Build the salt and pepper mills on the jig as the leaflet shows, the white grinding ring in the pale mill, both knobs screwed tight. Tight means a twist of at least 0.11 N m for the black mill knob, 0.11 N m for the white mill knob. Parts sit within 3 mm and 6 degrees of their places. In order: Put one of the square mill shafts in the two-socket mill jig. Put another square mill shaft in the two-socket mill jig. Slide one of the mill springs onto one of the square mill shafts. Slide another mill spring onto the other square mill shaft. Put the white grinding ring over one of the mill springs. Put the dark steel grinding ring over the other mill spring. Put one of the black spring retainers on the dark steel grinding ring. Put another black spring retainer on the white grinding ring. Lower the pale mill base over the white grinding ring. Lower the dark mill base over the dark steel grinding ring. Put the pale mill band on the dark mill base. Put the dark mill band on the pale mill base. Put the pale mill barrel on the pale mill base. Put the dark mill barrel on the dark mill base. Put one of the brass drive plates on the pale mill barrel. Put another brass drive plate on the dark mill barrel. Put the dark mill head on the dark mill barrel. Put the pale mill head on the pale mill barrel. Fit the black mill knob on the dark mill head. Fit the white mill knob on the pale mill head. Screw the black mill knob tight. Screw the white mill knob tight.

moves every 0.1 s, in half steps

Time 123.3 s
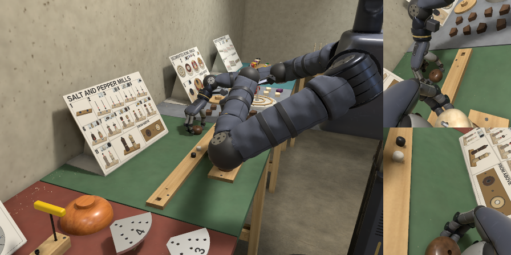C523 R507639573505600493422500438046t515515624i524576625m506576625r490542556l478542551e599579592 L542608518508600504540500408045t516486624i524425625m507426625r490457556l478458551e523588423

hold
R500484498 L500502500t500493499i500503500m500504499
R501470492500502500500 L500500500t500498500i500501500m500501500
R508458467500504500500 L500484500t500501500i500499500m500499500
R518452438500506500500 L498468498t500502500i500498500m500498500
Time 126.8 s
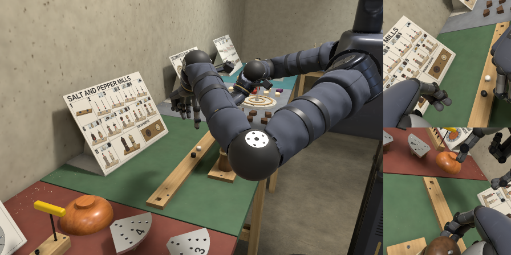C523 R532607490504600492408500460046t515515624i524576625m506576625r490542556l478542551e580573579 L501588473508600504540500408068t515495624i524412625m507412625r490460566l479460559e530567378

R502514500
R500504500
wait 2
Rt500505500i499498500m500497500
Rt499500500i500500501m500499500
Rt500499500i500502500m500502500
Rt500497500i500503500m500503500
Rt500496500i500504500m500504500
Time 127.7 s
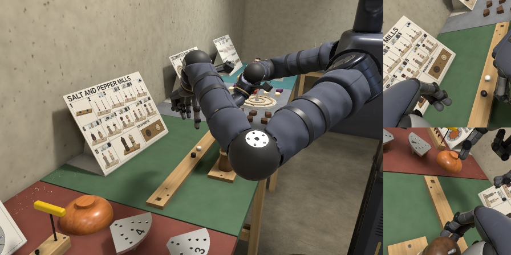C523 R532608490503600492408500460049t515514624i524577626m506577626r490542556l478542551e581573579 L501588473508600504540500408068t515495624i524412625m507412625r490460566l479460559e530567378

Rt500493500i500508500m500508500r500499502l500499501
Rt500493500i500509500m500509500r500497503l501497503
Rr500499506l500499504
Rr500499504l500499503
Rr500500503l500501504
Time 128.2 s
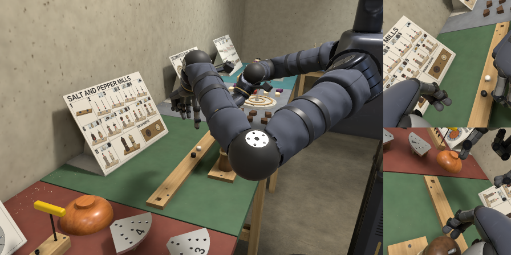C523 R532608490503600492408500460068t515505624i524588626m507588626r490540561l478540555e581573579 L501588473508600504540500408068t515495624i524412625m507412625r490460566l479460559e530567378

R500490500r500500502
R500474500r500500502
R499464510500502500500r500500502l500500501
R497464526500504500500r500500502
R491472549500506500500r500500502l500499501
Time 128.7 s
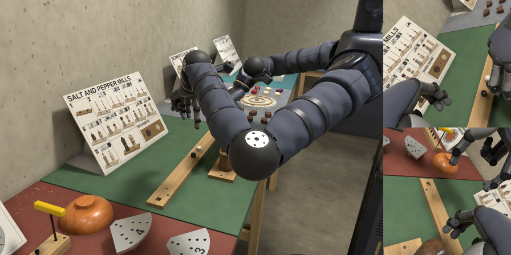C523 R532602492503600492408500461068t515505624i524588626m507588626r490540564l478540558e581569581 L501588473508600504540500408068t515495624i524412625m507412625r490460566l479460559e530567378

R486482577500508500500
R483488595500508500500
R482492601500508500500l501500501
R483496599500508500500
R483500595500510500500
